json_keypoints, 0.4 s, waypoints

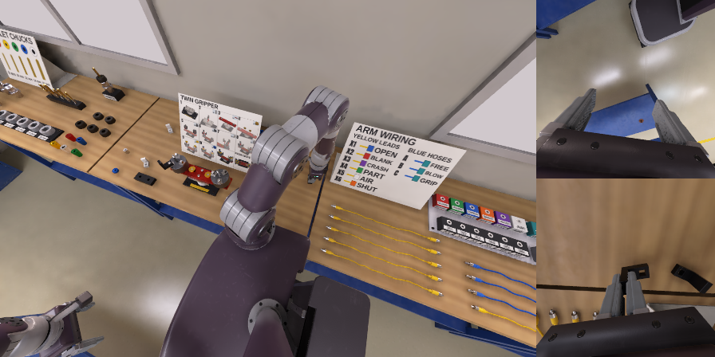R -68 -548 69, 0 0 -100, 25 -97 0, 10. L 396 194 183, 0 0 -100, -84 54 0, 89. Base. Head -69 61. Camera -38 -65 859, 18 -46 -87, -93 -36 0
{"right": {"points": [-68.1, -548.3, 189.0, -71.7, -533.8, 68.9, -64.2, -563.1, 69.0]}, "left": {"points": [395.9, 193.9, 302.8, 350.0, 223.5, 182.8, 442.3, 164.9, 182.9]}, "base": [0.0, 0.0, 0.000], "head": [-1.207, 1.058]}

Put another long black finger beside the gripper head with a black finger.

{"right": {"points": [60.8, -512.4, 288.1, 55.2, -503.7, 168.2, 66.0, -520.8, 168.1]}, "left": {"points": [397.1, 194.7, 302.2, 351.2, 224.2, 182.1, 443.4, 165.5, 182.3]}}
